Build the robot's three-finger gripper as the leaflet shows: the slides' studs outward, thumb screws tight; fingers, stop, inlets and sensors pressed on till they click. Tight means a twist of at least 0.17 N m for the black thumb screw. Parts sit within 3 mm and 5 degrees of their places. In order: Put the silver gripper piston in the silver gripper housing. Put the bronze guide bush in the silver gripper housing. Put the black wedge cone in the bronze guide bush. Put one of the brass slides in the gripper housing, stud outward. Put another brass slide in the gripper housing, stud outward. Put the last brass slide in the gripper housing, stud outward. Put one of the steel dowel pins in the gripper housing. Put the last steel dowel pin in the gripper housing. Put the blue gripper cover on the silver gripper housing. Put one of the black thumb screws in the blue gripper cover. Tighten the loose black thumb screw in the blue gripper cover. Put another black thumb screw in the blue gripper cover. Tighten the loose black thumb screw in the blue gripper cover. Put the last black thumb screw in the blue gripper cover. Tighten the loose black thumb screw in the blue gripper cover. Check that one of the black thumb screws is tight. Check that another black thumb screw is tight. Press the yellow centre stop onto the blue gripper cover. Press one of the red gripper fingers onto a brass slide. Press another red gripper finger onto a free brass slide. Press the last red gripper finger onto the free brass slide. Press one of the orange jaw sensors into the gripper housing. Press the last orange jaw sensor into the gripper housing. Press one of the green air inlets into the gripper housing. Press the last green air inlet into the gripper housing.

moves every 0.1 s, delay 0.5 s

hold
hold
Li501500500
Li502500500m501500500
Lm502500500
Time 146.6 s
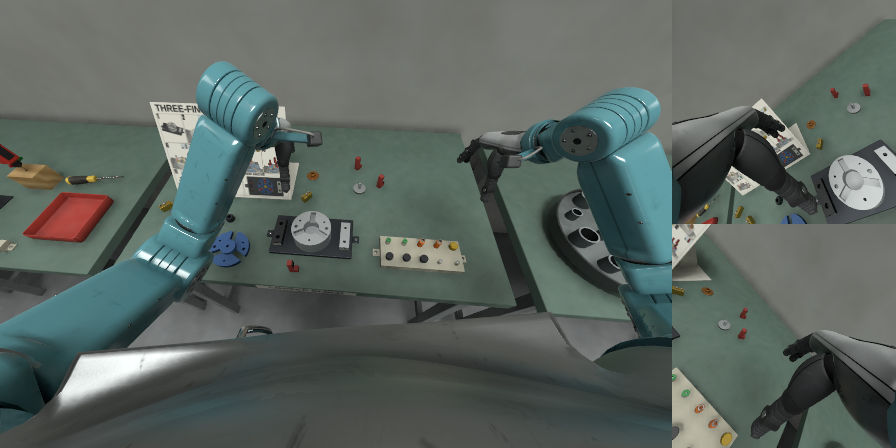C558 R580592342500600500493500600096t515488623i523605624m506606625e617580266 L475586346500600500506500400096t515512623i524395624m506394625e434587289

Li502500500
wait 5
Ri501500500
Ri502500500m501500500
Rm502500500
hold
hold
Ri501500500
hold
hold
B501504498
B504514493
B508528487
B513540481
B516549476
B517555473
B518557472
B518555473
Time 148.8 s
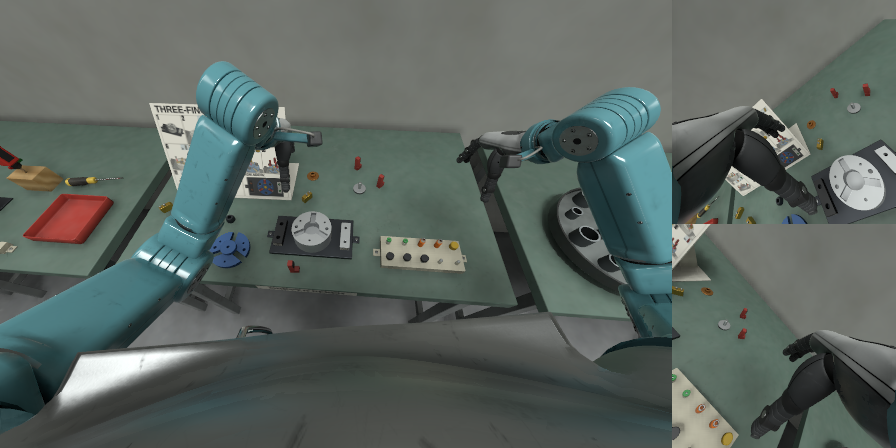C558 R579592342500600500493500600096t515488623i524605624m506606625e616580267 L475586346500600500506500400096t515512623i524395624m506394625e433587290

B516550476
B513541480
B509530485
B505517491
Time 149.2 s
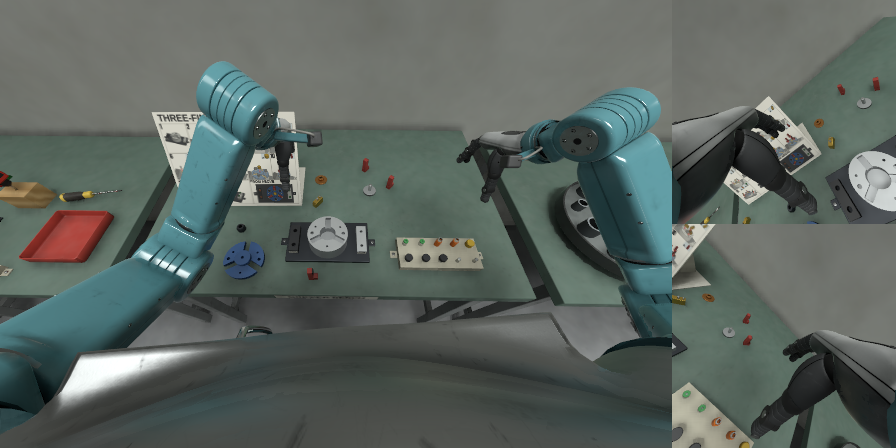C558 R580592342500600500493500600096t515488623i524605624m506606625e617580266 L475586346500600500506500400096t515512623i524395624m506394625e434587289

hold
hold
hold
hold
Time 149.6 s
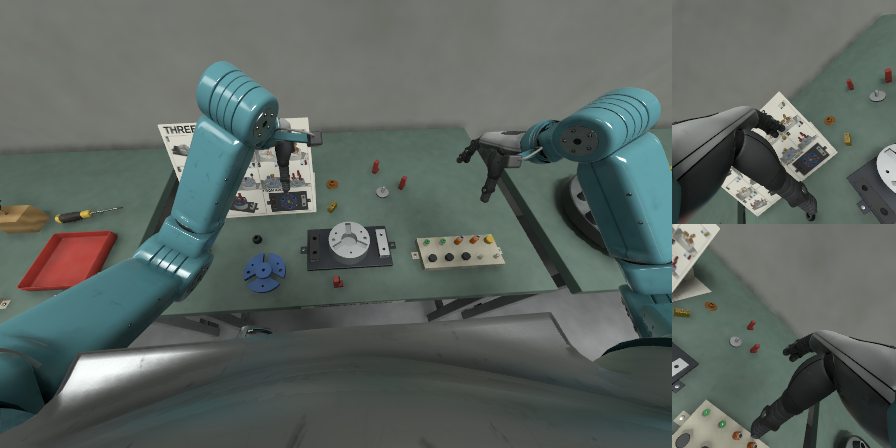C558 R580592342500600500493500600096t515488623i524605624m506606625e618580266 L476586346500600500506500400096t515512623i524395624m506394625e435587289

hold
hold
hold
R497505505t500502501i500495501m500498500 L499503500500503500500t500498501i500505501m500502500
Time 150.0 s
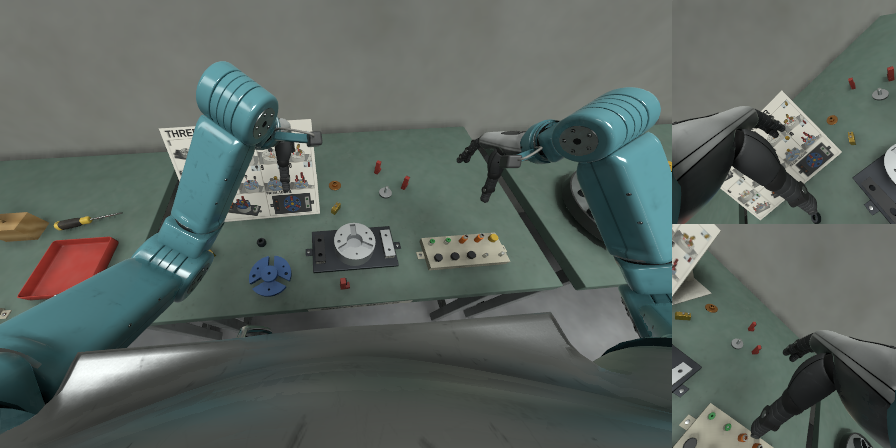C558 R580592342500600500493500600096t515488623i524605624m506606625e617580266 L475586346500600500506500400096t515512623i524395624m506394625e434587289

R492512512t500507501i500489501m500492500 L496508500500506500500t500493501i500511501m500508500e485501496
R485521520t500512501i500486501m500488500 L492514499500510500500t500488501i500514501m500512500e475502493
R480528526t500513501i500488500m500488500 L490519499500514500500t500487501i500512500m500512500e472506488
R477533530t500510501i500489500m501488500 L489522498500517500500t500490501i500511500m500512500
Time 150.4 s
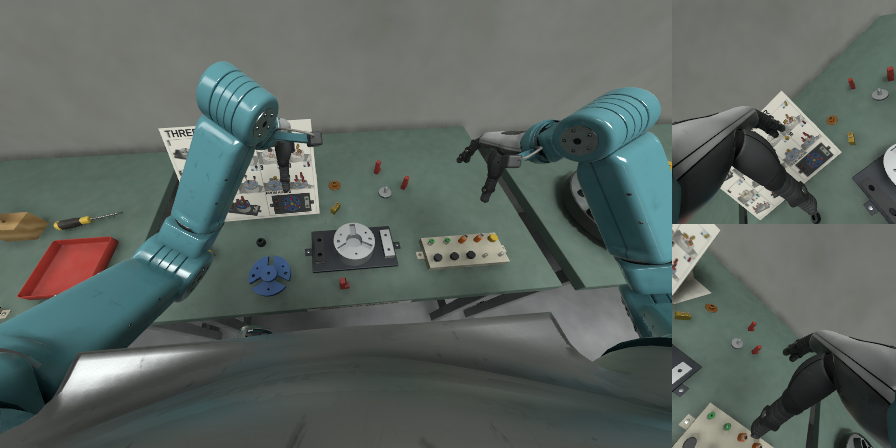C558 R580592342500600500493500600096t515488623i524605624m506606625e617580266 L476586346500600500506500400096t515512623i524395624m506394625e435587289

R476535532i500489500m501488500 L489523498500518499500i500511500m500512500
R476535532t500503498i500489500m500488500 L488524497500518499500t500497498i500511500m500512500
R476535532t500507499i500489500m500488500 L487525498500518500500t500493499i500511500m500512500
R476536533t500509500i500488500m500488500 L487525498500518500500t500491500i500512500m500512500
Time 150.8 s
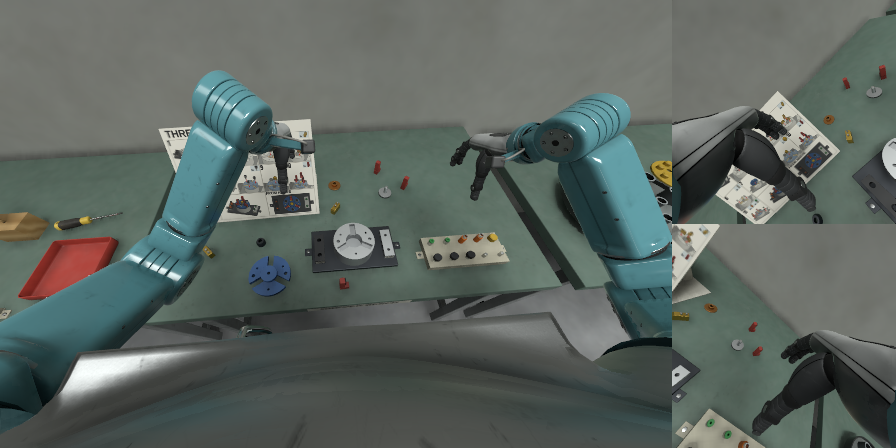C558 R577597347500600500493500600089t515493624i524595626m506599625e614582269 L474589346500600500498500400089t515507624i524405626m506401625e429588288

R476536533t500511500i500495500m500488500 L488524498500518500500t500489500i500506500m500511500
R476536533t500511500i500494500m500495500 L488524498500518499500t500489500i500505500m500505500
R477536533t500510500m500495500 L488524497500518499500t500490500m500504500
R480537532t500510500 L488523497500518500500t500500499i500503500
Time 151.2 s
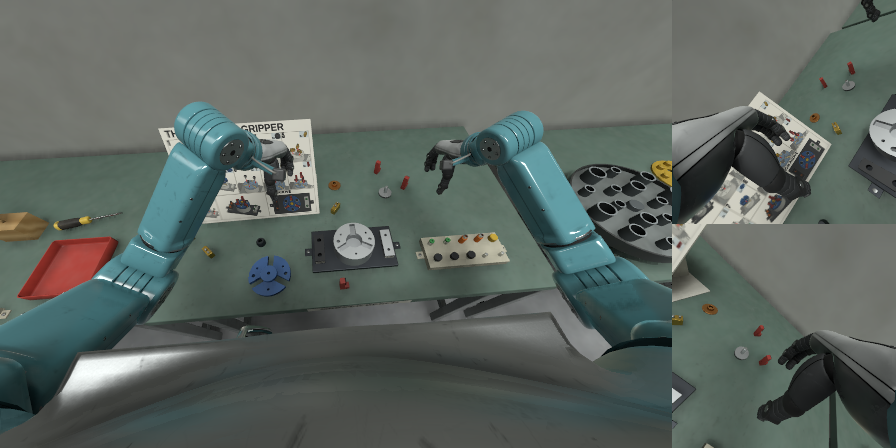C558 R567611360500600499493501600064t515504625i524581626m507584625e603588277 L469599345500600500473500404064t515496625i524419626m506416625e418591281

R485535528t500503499i500496499m500495499 L489521498500516500500t500496499i500504499m500505499
R493529520t500501500i500499500m500499500 L492517499500512500500t500496500i500500499m500501500
R499521512t500502500i500499500m500499500 L495511500500508500500i500499500
R502512507t500508499i499498500m500498500 L498505500500504500500t499500500
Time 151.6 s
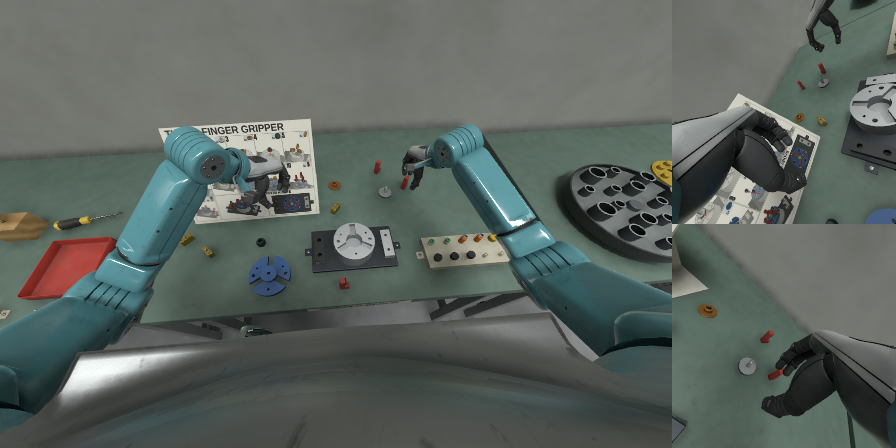C558 R557626374500600499493501600041t515515625i524571626m506571625e590590286 L464609344500600500448500414041t515485625i524429626m506429625e410592274

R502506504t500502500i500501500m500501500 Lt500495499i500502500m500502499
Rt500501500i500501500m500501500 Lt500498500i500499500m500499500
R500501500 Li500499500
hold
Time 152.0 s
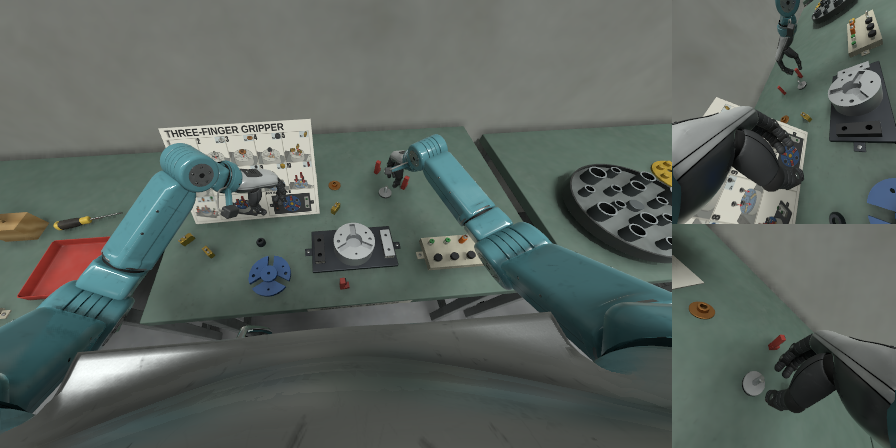C558 R551640385500600499493501600030t515523624i524567625m507567625e578589293 L460618343500600500430500428032t515479624i524433625m506432625e404591270

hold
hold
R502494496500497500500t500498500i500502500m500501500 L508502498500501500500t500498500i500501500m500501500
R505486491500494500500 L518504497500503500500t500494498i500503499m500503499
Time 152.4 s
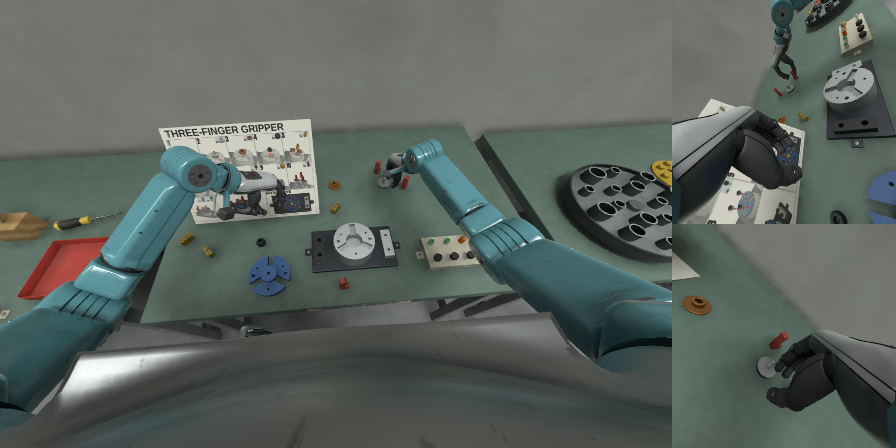C558 R551643387500600500493500600026t515526624i524567625m507567625e576588295 L459619343500600500428500431028t515475624i524432625m506432625e404591270

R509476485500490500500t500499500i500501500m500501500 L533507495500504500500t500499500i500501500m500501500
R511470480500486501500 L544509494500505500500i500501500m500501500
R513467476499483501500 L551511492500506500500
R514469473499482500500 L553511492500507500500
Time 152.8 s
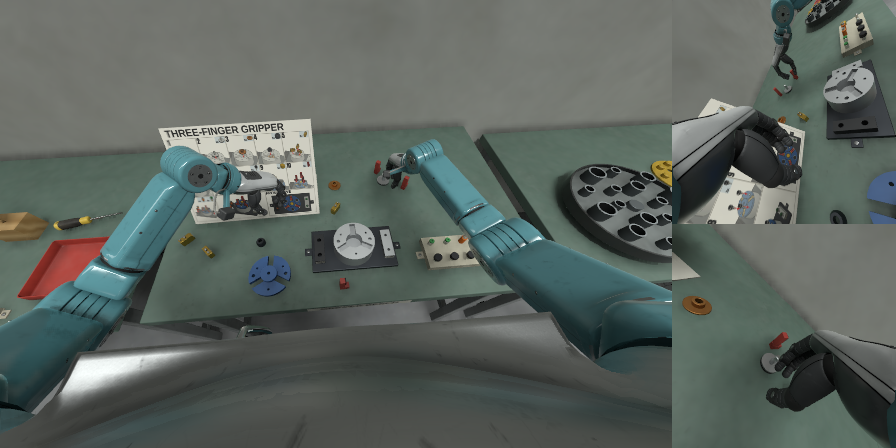C558 R551643387500600500493500600027t515526624i524568625m507568625e576588295 L459619343500600500428500431030t515475624i524431625m506430625e404591270

R514472473499481500500 L554511492500507500500
R513476473499481500500 L554511492501507500500
R513480473499481500500 L554511492501507500500
R514485473499481500500 L554511492500507500500
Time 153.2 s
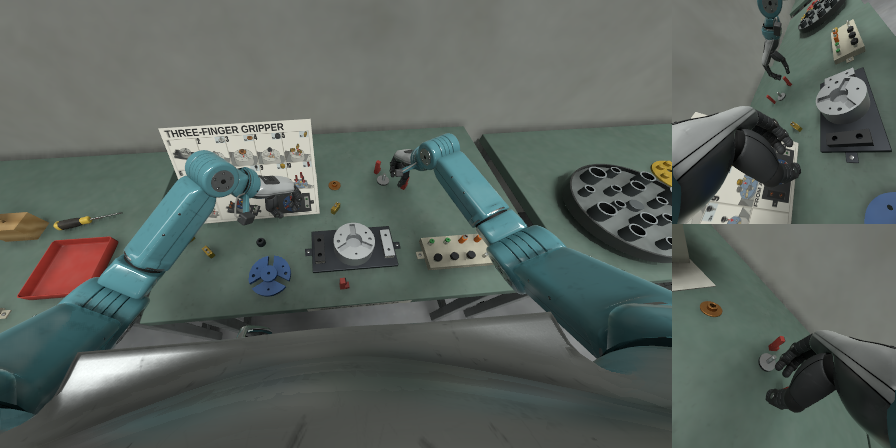C558 R554634382500600501480499598030t515524624i524569625m507569625e585589290 L471622341500600500424500435026t515473624i524432625m506432625e411594272

R514491473499481501500 L554511493500506500500
R514496473499482501500 L554512493500506499500
R513500474499482501500 L554512492500507499500e536493509
R512502477500484500500 L554512492501507500500e531485516
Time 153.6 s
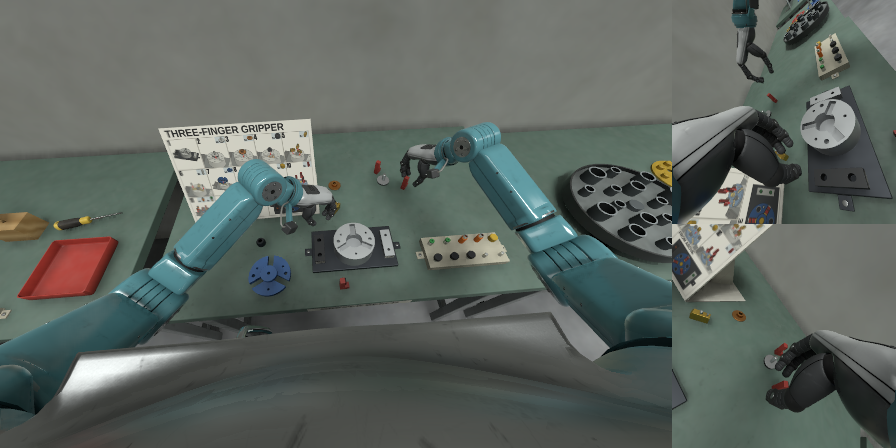C558 R560622370500600500455500589030t515524624i524569625m507569625e599586284 L494627338500600500418500443027t515474624i524432625m506432625e424596276

R509504483500488500500 L551514495501506500500e528479521
R506504488499492500500 L544518498500505499500e528478519
R503501494499496500500 L529519502500503499500e522482514
R501500498 L515516505e514487509
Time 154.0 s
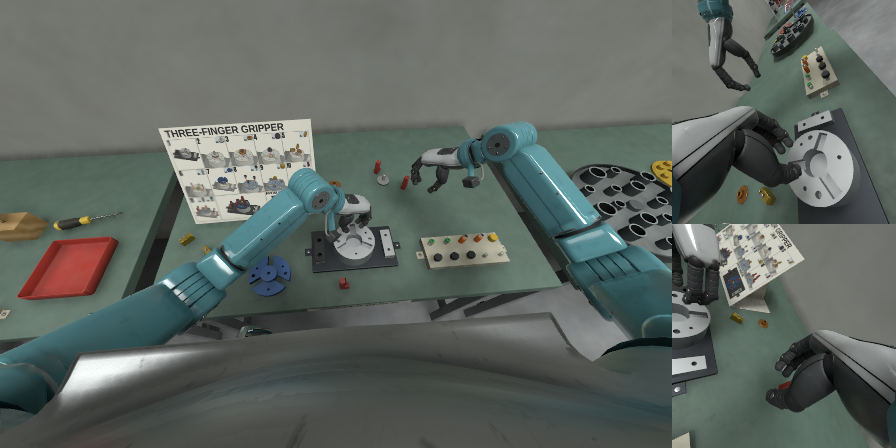C558 R565618359500600500433500574030t515524624i524569625m507569625e609582277 L517632334500600500413500451027t515474624i524432625m506432625e441596280

L505511505e506492506
L501505503e501495504
L500502501e499496504
Le499496504
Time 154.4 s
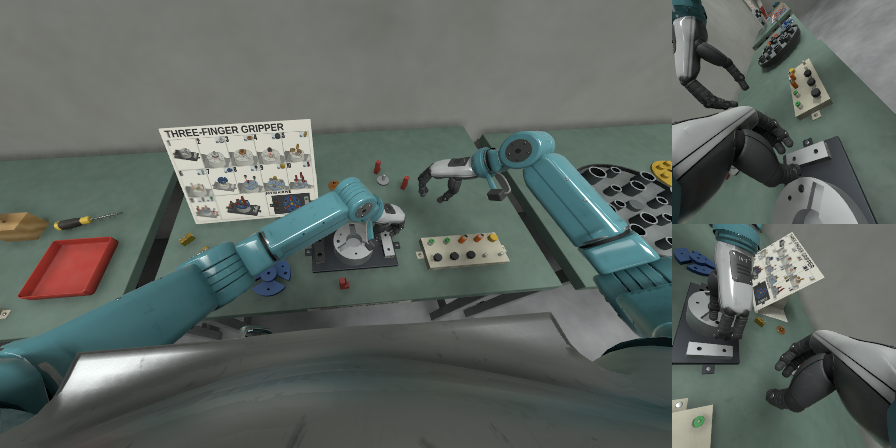C558 R569619351500600500420500560030t515524624i524569625m507569625e614580273 L538638332499600500409499459027t515474624i524432625m506432625e454589287

hold
L500501500
hold
hold
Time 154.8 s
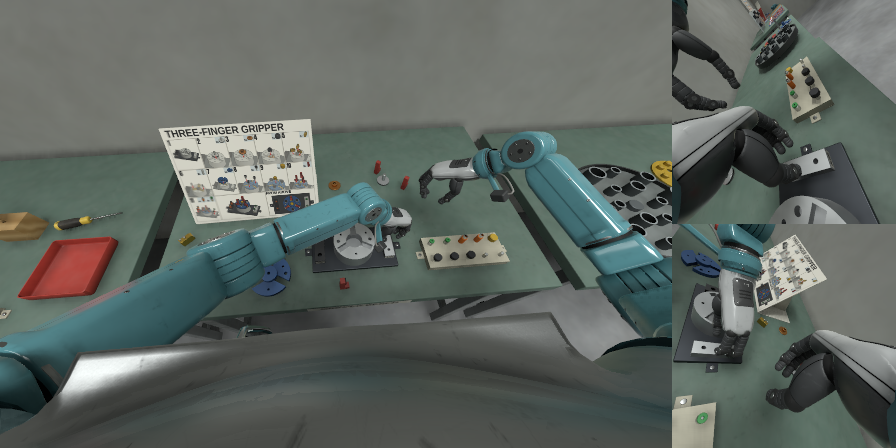C558 R569619351500600500419500559030t515524624i524569625m507569625e614580272 L542643333500600500408500460027t515474624i524432625m506432625e458584290

hold
L493496500e490498505
L484491499e477495511
L472485498e462490515
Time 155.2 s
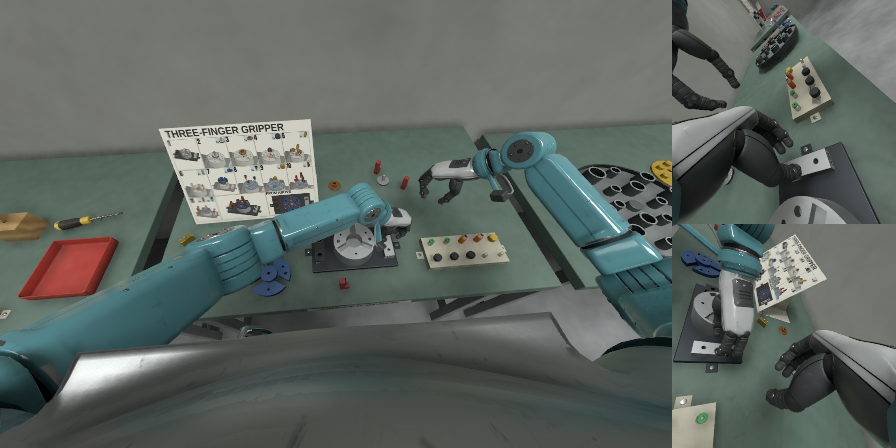C558 R569620351500600500419500559030t515524624i524569625m507569625e614580272 L542644333500600500408500460027t515474624i524432625m506432625e458584291

L463481497e454490513
L456478497e450491507
L454476496
L455475497e454495497
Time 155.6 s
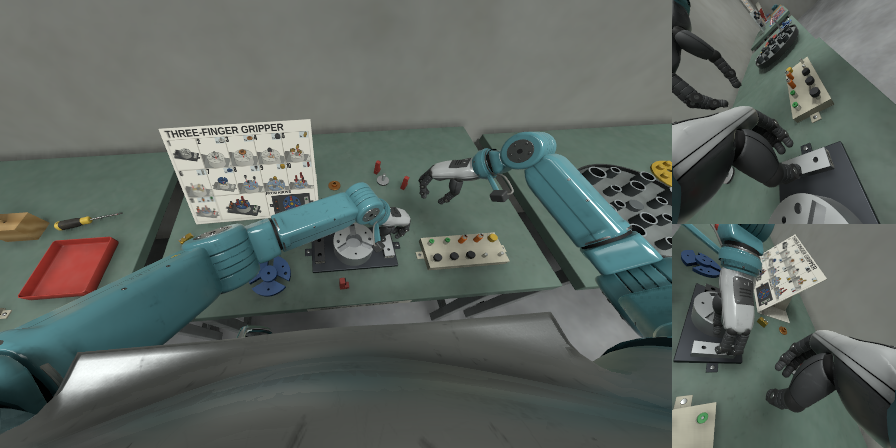C558 R569620351500600500419500559030t515524624i524569625m507569625e614580272 L540643333500600500408500460027t515474624i524432625m506432625e456583291

L458478497e460496495
L467483497
L478488498
L490494499
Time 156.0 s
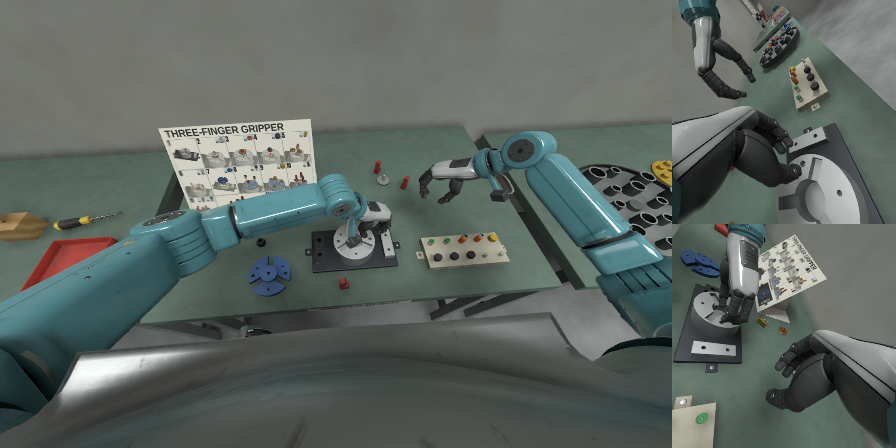C558 R569619351500600500419500559030t515524624i524569625m507569625e614580272 L525634332500600501408501460027t515474624i524432625m506432625e438580296

L497498500
hold
hold
B500499501
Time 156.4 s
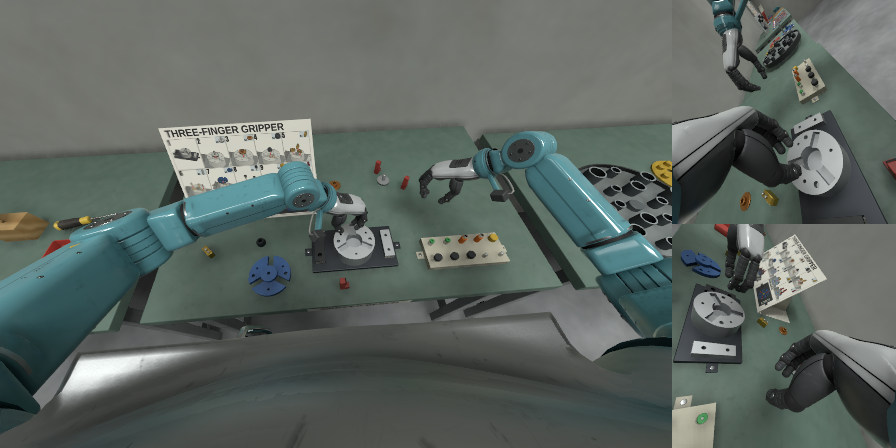C558 R569619351500600500419500559030t515524624i524569625m507569625e614580272 L509626331500600501408501460027t515474624i524432625m506432625e421577295

B501495508
B503487520
B505477534
B507469547
B509463558
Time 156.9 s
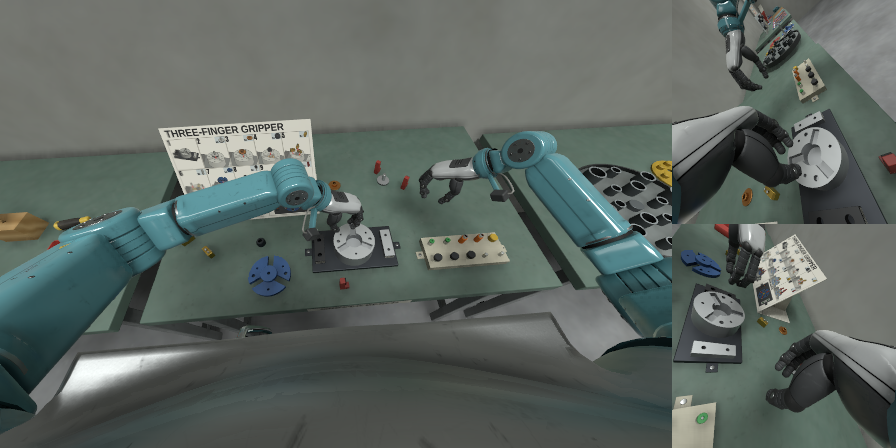C558 R569619351500600500419500559030t515524624i524569625m507569625e614580272 L507625331500600500408500460027t515474624i524432625m506432625e419576294

B511458566
B512455570
B513454572
B512455571
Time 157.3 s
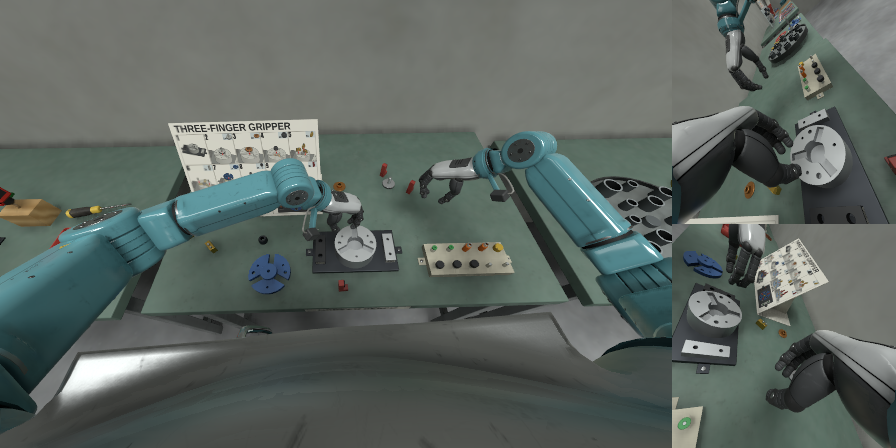C558 R569619351500600500419500559030t515524624i524569625m507569625e613580270 L508625331500600500408500460027t515474624i524432625m506432625e418576296

B511458567
B510462559
B508468549
B505477537
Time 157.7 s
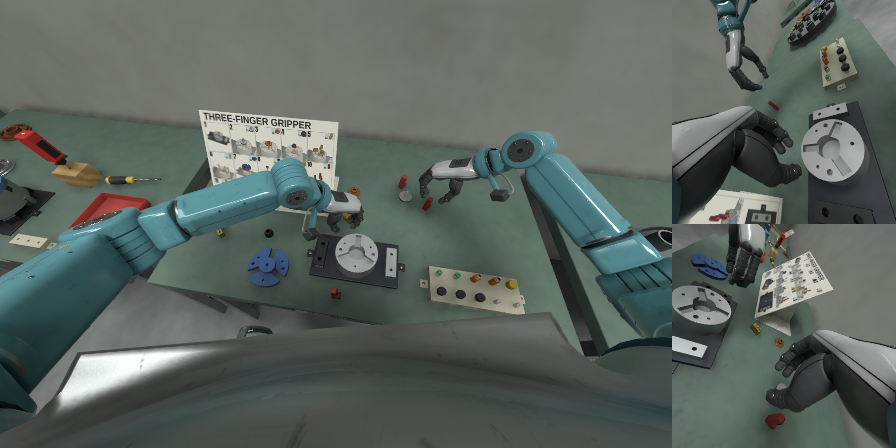C558 R569619351500600500419500559030t515524624i524569625m507569625e613580269 L507625331500600500408500460027t515474624i524432625m506432625e418577296

B503486523
B501494509
hold
hold
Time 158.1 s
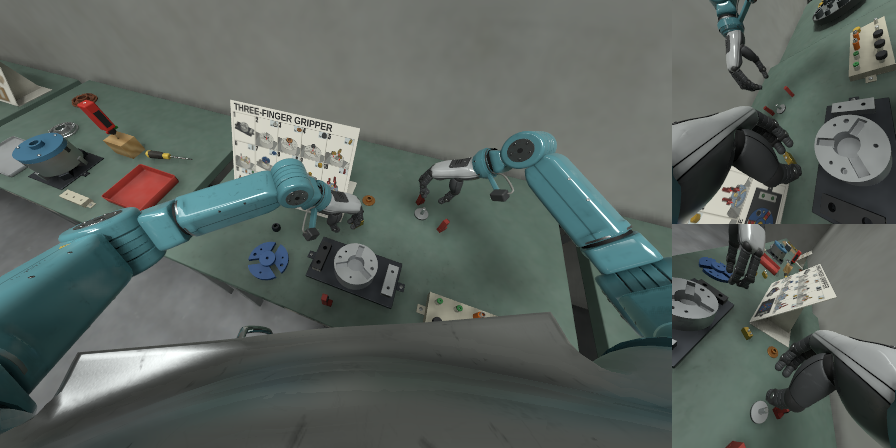C558 R569619351500600500419500559030t515524624i524569625m507569625e613580270 L507625331500600500408500460027t515474624i524432625m506432625e418577295

hold
hold
R505506502t500501500 L493499504500501500500t500502500i500498500m500498500
R512513503t500505499i500498499m500498499 L484497508500502500500
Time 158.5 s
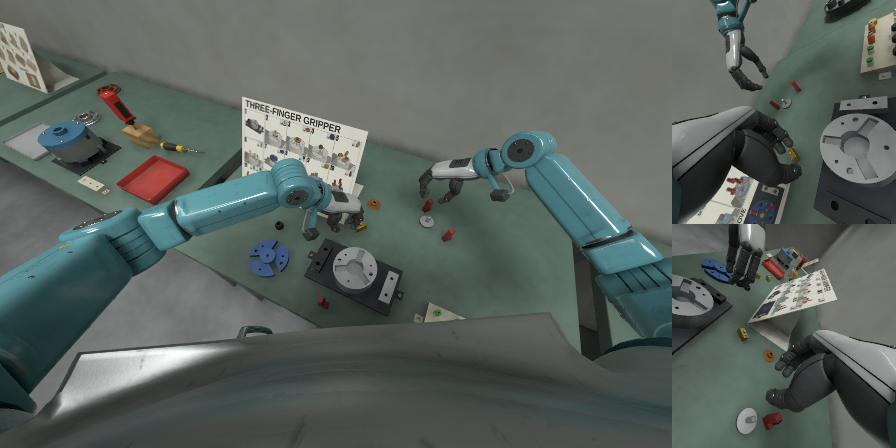C558 R569619351500600500419500559030t515524624i524569625m507569625e614580273 L508625331500600500408500460027t515474624i524432625m506432625e419576294

R520524505t500501500i500499500m499500500 L472495515500504500500
R526532508m500499500 L463494520500506500500
R526538510 L457493523500507500500
R522539511 L455492524500507500500
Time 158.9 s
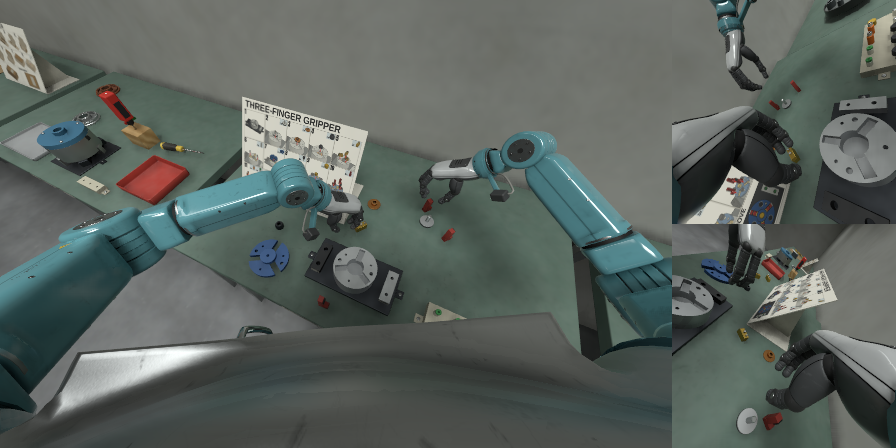C558 R569619351500600500419500559030t515524624i524569625m507569625e614580272 L507625331500600500408500460027t515474624i524432625m506432625e419576294

R512532510 L455492524500506500500
R503522508 L459493522499506500500
R499512505 L469494517500505500500
R499505503 L479497511500504500500
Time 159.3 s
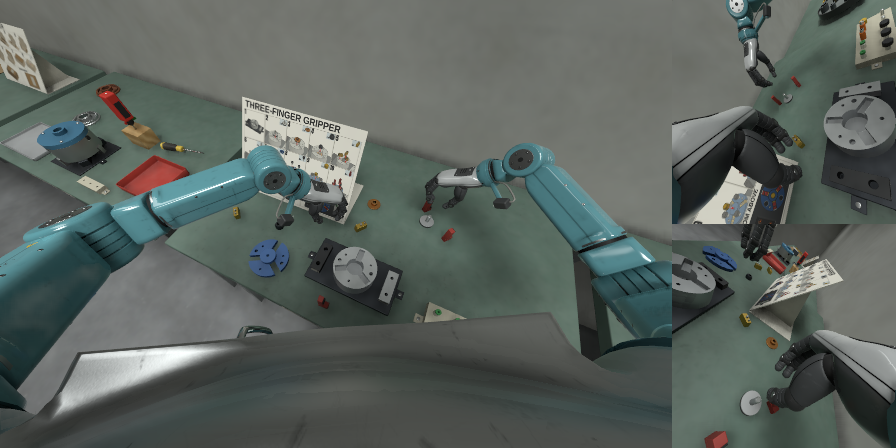C558 R578630353500600500419500559027t515526624i524568625m506568625e613581272 L495623338500600500406500466030t515476624i524431625m506430625e412573294

R500502502 L489499505
L496500502
hold
hold
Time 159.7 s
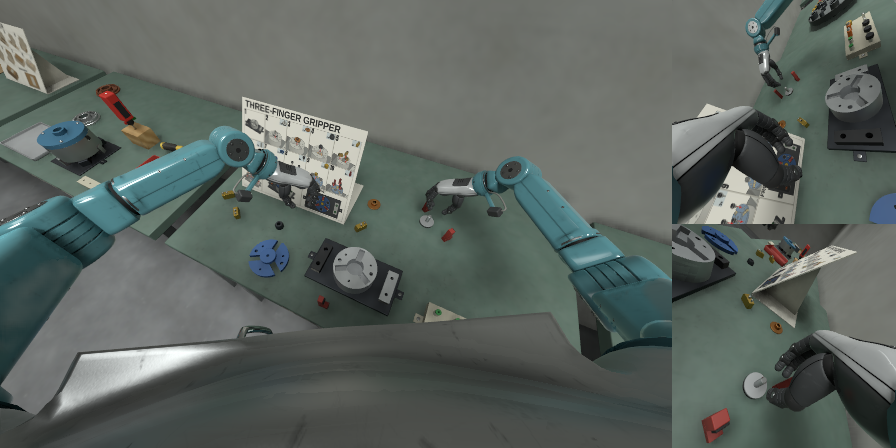C558 R583643357500600499419500559027t515526624i524568625m507568625e608584275 L477619347501600500403500475030t515476624i524431625m506430625e404568292

hold
R496505498500501500500
R492510496
R492515496
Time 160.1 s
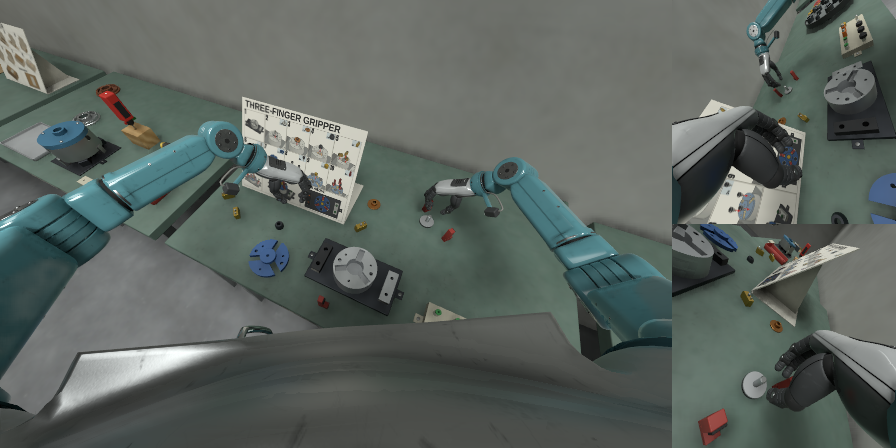C558 R582643358500600500419500559027t515526624i524568625m507568625e607585276 L473619350501600500403501477030t515476624i524431625m506430625e403567292

R494517498
R497517499
R500513500
R500507500
hold
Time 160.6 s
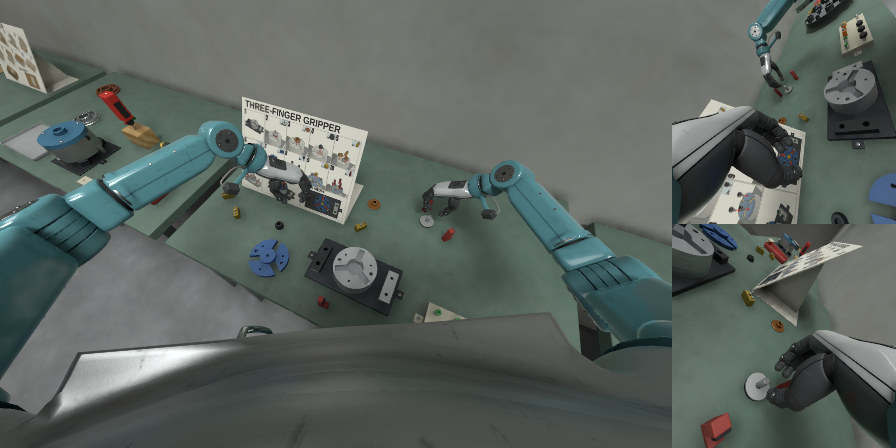C558 R581645357500600500420500560027t515526624i524568625m507568625e607586275 L473619350500600500403500477030t515476624i524431625m506430625e403567292

hold
Rt500502500i500497500m500498500
Rt500505500i500495500m500495500
Ri500495500
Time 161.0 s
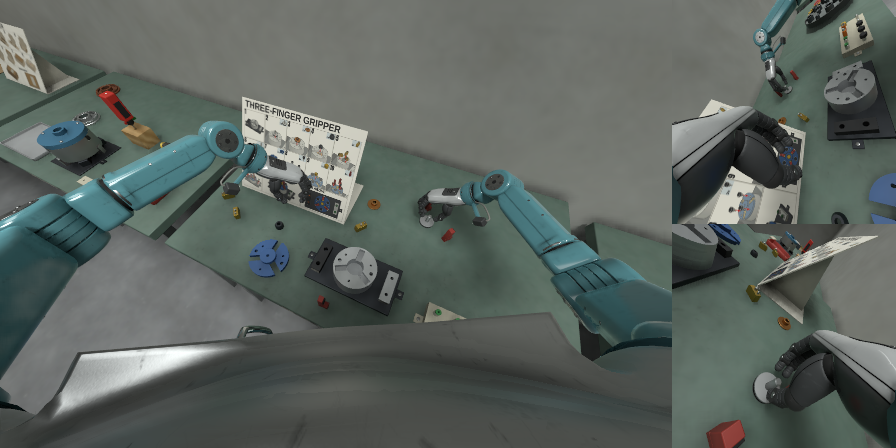C558 R580652356500600500420500560027t515526624i524568625m507568625e604588276 L473619350500600500403500477030t515476624i524431625m506430625e403567292

Rt500505500i500495500m500495500
Rt500504500i500495500m500495500
Rt500504500i500495500m500495500
Rt500504500i500494500m500495500
Rt500504500i500494500m500495500
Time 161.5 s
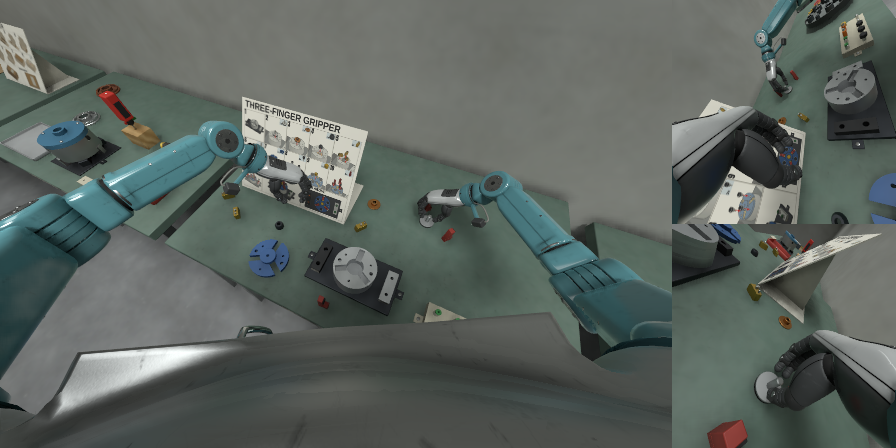C558 R579652356500600500420500560023t515528624i524566625m507566625e604588276 L473619350500600500403500477030t515476624i524431625m506430625e403567292

Rt500505500i500494500m500495500
Rt499500500i500494500m500497500
Rt500504499i499498499m500499499
Rt500505498m500499498
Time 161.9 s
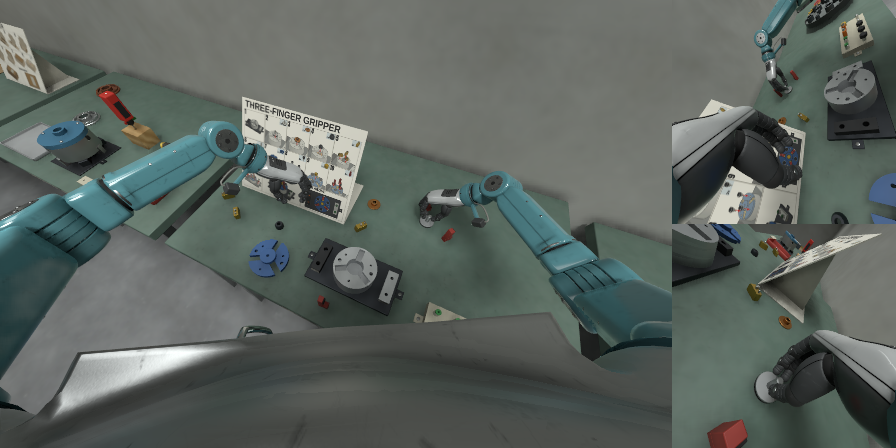C558 R579652356500600500420500560012t515533624i524560626m507560625e604588276 L473619350500600500403500477030t515476624i524431625m506430625e403567292

Rt501509498i499498499m500496499
Rt501507498
Ri500496499
hold
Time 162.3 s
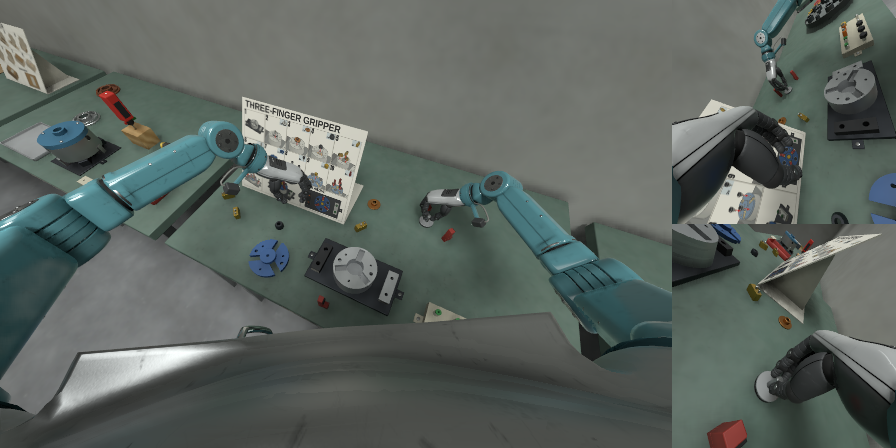C558 R579652356500600500420500560005t515535625i524554626m507556626e604588276 L473619350500600500403500477030t515476624i524431625m506430625e403567292

hold
R500498500
R500495500
R500492500
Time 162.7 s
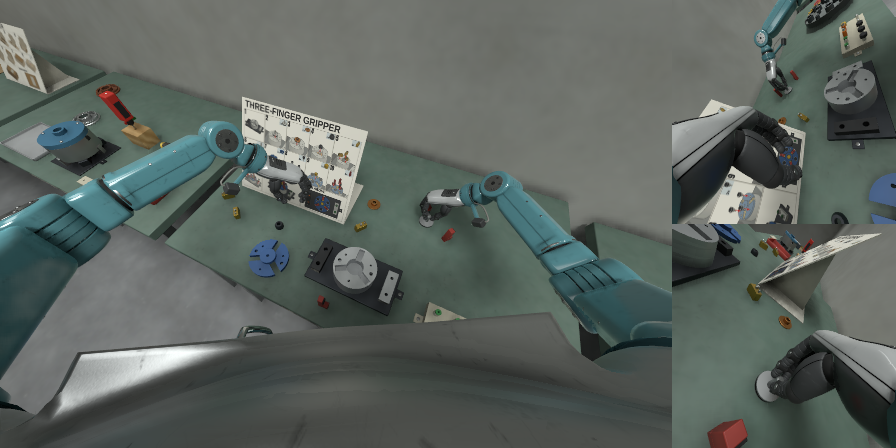C558 R579652356500600500420500560004t515536625i524554626m507556626e604588276 L473619350500600500403500477030t515476624i524431625m506430625e403567292

R500490500
R500489500
R500489500
R500493500m499496498
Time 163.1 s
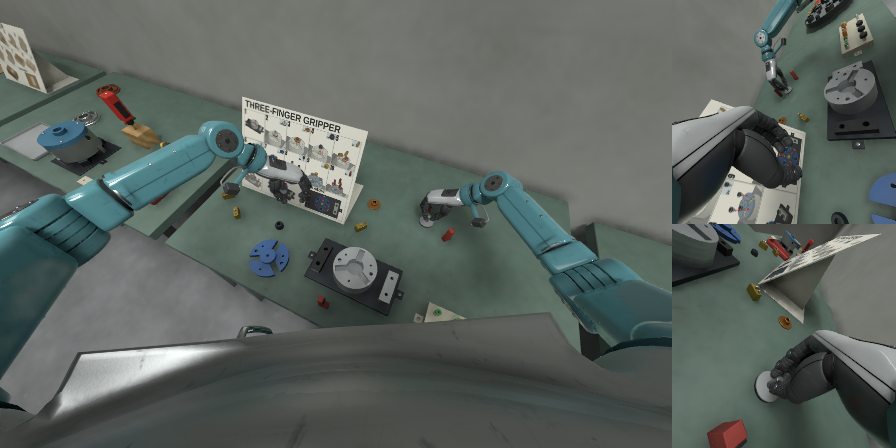C558 R579652356500600500420500560004t515536625i524553626m507555626e604588276 L473619350500600500403500477030t515476624i524431625m506430625e403567292

hold
R500500500
hold
hold
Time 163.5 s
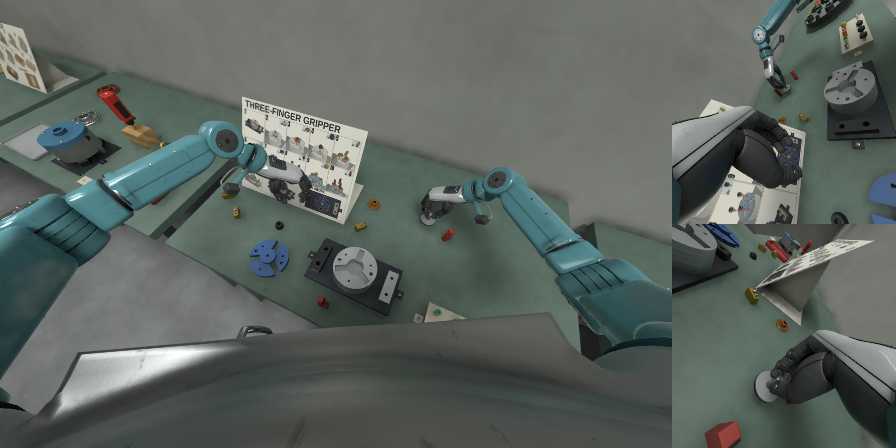C558 R579648356500600500420500560004t515536625i525553626m507555626e605587275 L473619350500600500403500477030t515476624i524431625m506430625e403567292

R494498495500499500500
R486496490500498499500
R476493483500496498500
R467490477499495498500
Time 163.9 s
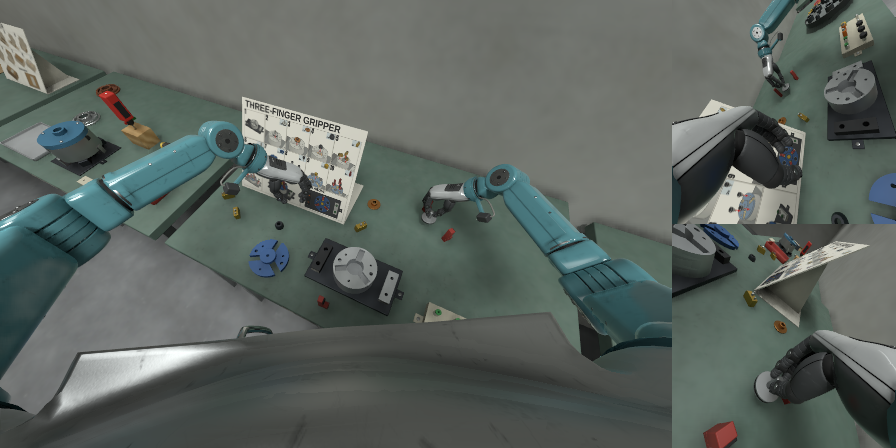C558 R579647356500600500420500560003t516536624i524553626m506555626e606586275 L473619350500600500403500477030t515476624i524431625m506430625e403567292

R461489473499494498500
R458489471499493498500
R457488470499493498500
R456487470498493498500
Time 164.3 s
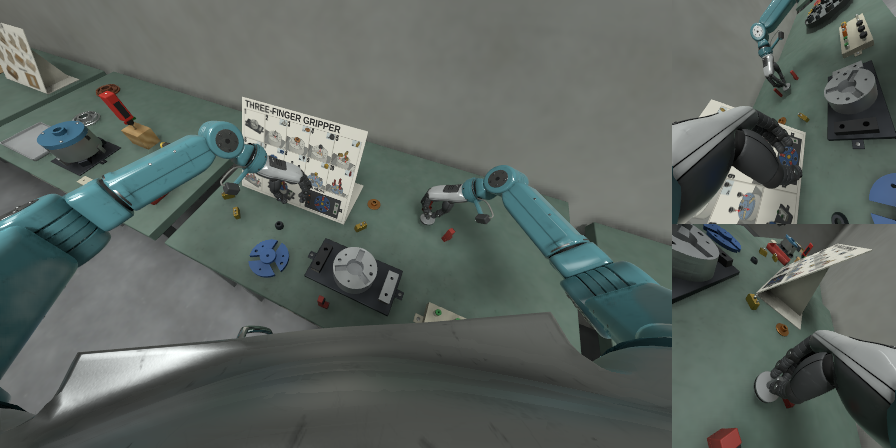C558 R577646354501600500419501559003t516536624i524553626m506555626e607587273 L473619350500600500403500477030t515476624i524431625m506430625e403567292

R457488470498494498500
R458489470499494498500
R457489469499493498500
R457488470498493498500
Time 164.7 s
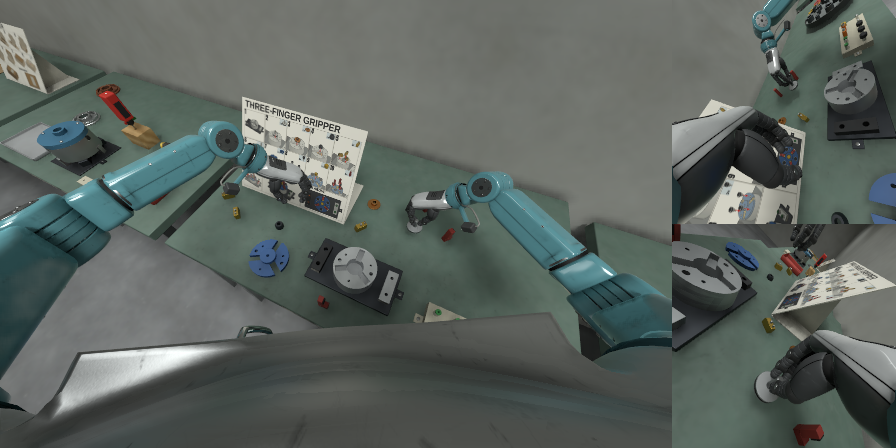C558 R561642344504600499415504552003t516536624i524553626m506555626e608588269 L473619350500600500403500477030t515476624i524431625m506430625e403567292

R457488470498493498500
R458488470498493498500
R460489471498494498500
R464492475498495498500
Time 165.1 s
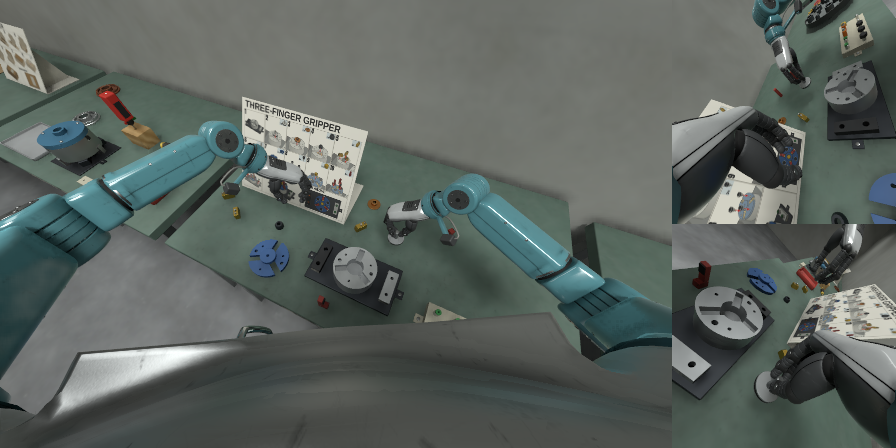C558 R543637331508600498410508544003t516536624i524553626m506555626e605591268 L473619350500600500403500477030t515476624i524431625m506430625e403567292

R476502484499496499500
R489511492
R497511498
R500506500
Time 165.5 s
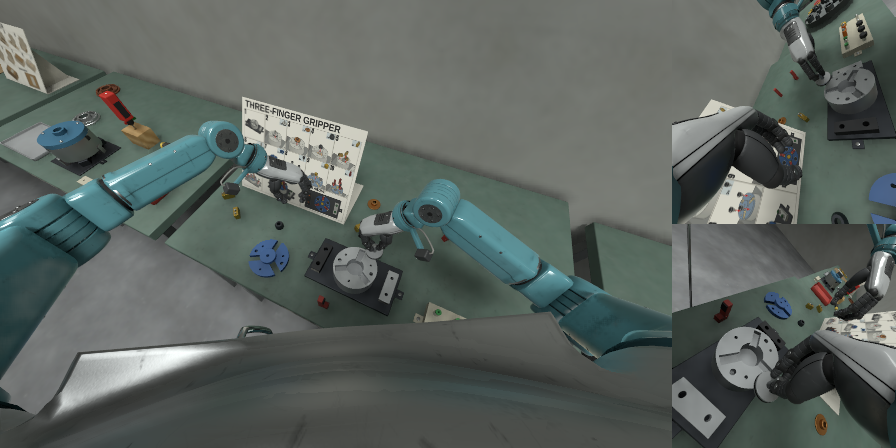C558 R525632319512599497407512534003t516536624i524553626m506555626e597595271 L473619350500600500403500477030t515476624i524431625m506430625e403567292

R500503500
hold
hold
hold
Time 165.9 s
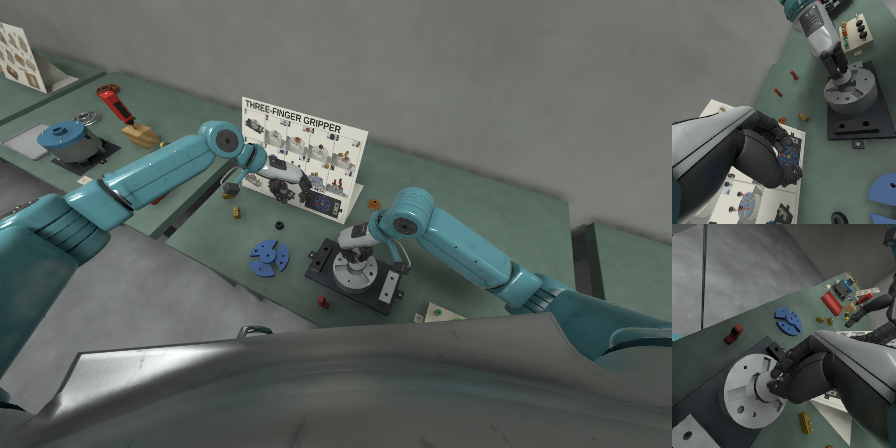C558 R515632311514599496405514529003t516536624i524553626m506555626e590598272 L473619350500600500403500477030t515476624i524431625m506430625e403567292

R499504500
R499507500
R499507500
R500505500
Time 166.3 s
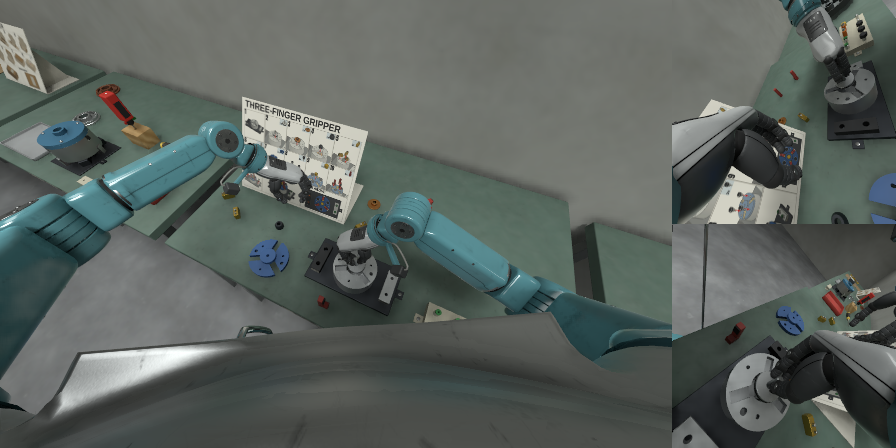C558 R514634311514599496405514529003t516536624i524553626m506555626e590599271 L473619350500600500403500477030t515476624i524431625m506430625e403567292

R500504500
R500503500
R499502500
R498502500
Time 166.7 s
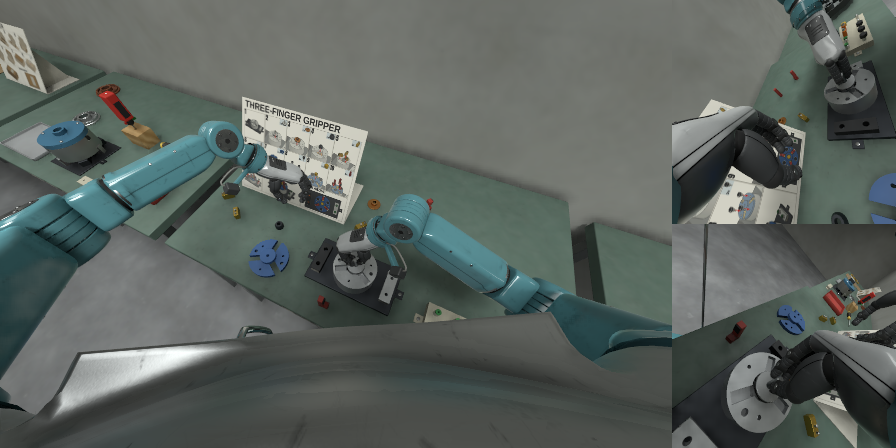C558 R514636311513599496405514529003t516536624i524553626m506555626e590599271 L473619350500600500403500477030t515476624i524431625m506430625e403567292

R498502501
R498502501
R500502500502500504500
R503502499503500508500
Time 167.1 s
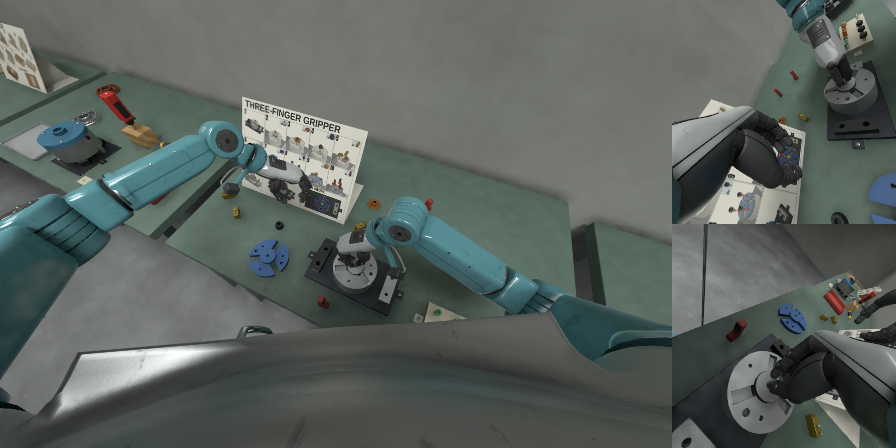C558 R514637311513599496405514529003t516536624i524553626m506555626e590599270 L473619350500600500403500477030t515476624i524431625m506430625e403567292

R506503498503500510500
R506504498503500510500
R503503499502500507500
R501501500
